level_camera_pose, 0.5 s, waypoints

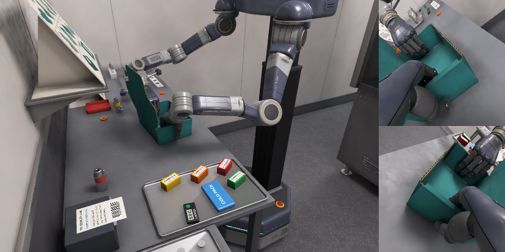R -186 547 1079, 2 100 -3, 55 -3 -84, 3, tips 15 40 123, 18 58 125, 4 58 126, -12 57 121, -27 57 109. L -76 543 887, -5 99 11, 39 12 -91, 17, tips 15 -34 123, 21 -67 125, 4 -66 125, -13 -70 121, -28 -65 110. Base. Camera 570, -2 50 87, 100 4 0
R453637520502600497555497416003t500500500i500500500m500500500r500500500l500500500 L481636472495599511539512409017t500500500i500500500m500500500r500500500l500500500 B500500500

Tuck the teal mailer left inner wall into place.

R453637520502600497555497416000t504531483i501484493m500494497r501494498l500499500 L481636472495599511539512409000t502479492i500514496m500505498r500502500l500502500
